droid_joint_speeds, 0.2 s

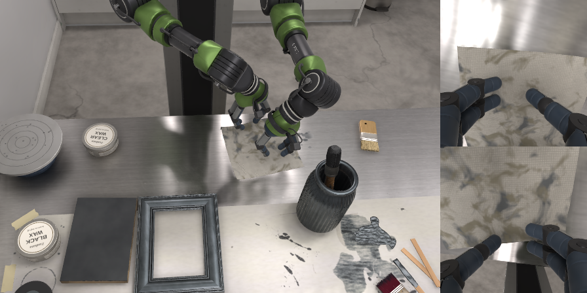R joints -42 5 88 37 -74 114, 367 130 42, -2 2 -100, 23 -97 -2, 29, tips 0 -23 146, 12 22 147, -12 23 147. L joints 6 0 93 -139 90 -84, 474 191 42, -1 -2 -100, 18 -98 2, 28, tips 0 23 146, 12 -22 146, -12 -22 146. Torso joints 816. Camera 1099 -41 929, -59 8 -81, 8 100 4

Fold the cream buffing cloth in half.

[-0.16, 0.09, -0.11, -0.19, 0.10, 0.23, 0.77, 0.000, 0.000, 0.000, 0.000, 0.000, 0.000, 0.000, 0.000, 0.000, -0.13, 0.16, -0.21, -0.08, -0.15, 0.08, 0.78, 0.000, 0.000, 0.000, 0.000, 0.000, 0.000, 0.000, 0.000, 0.000, 0.000]
